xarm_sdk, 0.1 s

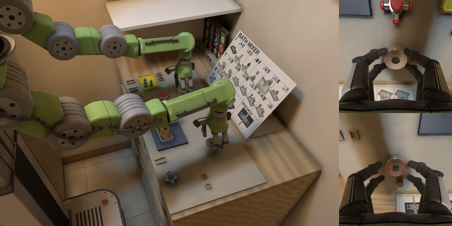R 648 -126 75, 0 0 -100, 0 100 0, 54, tips 19 -35 147, 18 35 147, -18 35 146, -18 -35 147. L 657 224 51, 0 0 -100, 0 100 0, 34, tips 19 25 146, 18 -25 146, -18 -24 146, -18 25 146. Base. Camera 280 -682 896, 22 66 -72, 95 -32 0
right.set_servo_cartesian([647.9, -126.1, 74.7, 180.0, 0.0, -179.7])
right.set_gripper_position(364)
right.move_thumb(18.8, -35.0, 147.0)
right.move_index(18.4, 35.0, 146.6)
right.move_middle(-18.4, 35.1, 146.5)
right.move_ring(-18.4, -35.2, 146.5)
left.set_servo_cartesian([657.2, 224.3, 50.6, -179.9, -0.2, 179.9])
left.set_gripper_position(228)
left.move_thumb(19.2, 25.1, 145.7)
left.move_index(18.4, -24.7, 145.9)
left.move_middle(-18.4, -24.0, 145.7)
left.move_ring(-18.4, 24.7, 145.8)
base.move(0.0, 0.0, 0.0)

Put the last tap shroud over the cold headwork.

right.set_servo_cartesian([647.5, -126.0, 71.6, 180.0, 0.0, -179.7])
right.set_gripper_position(367)
right.move_thumb(18.8, -35.2, 147.0)
right.move_index(18.4, 35.3, 146.6)
right.move_middle(-18.4, 35.5, 146.5)
right.move_ring(-18.4, -35.0, 146.5)
left.set_servo_cartesian([657.1, 224.4, 54.2, -179.9, -0.2, 179.9])
left.set_gripper_position(126)
left.move_thumb(18.8, 17.1, 143.2)
left.move_index(18.4, -9.8, 141.3)
left.move_middle(-18.4, -11.3, 142.1)
left.move_ring(-18.4, 10.6, 141.3)
base.move(0.0, 0.1, 0.0)
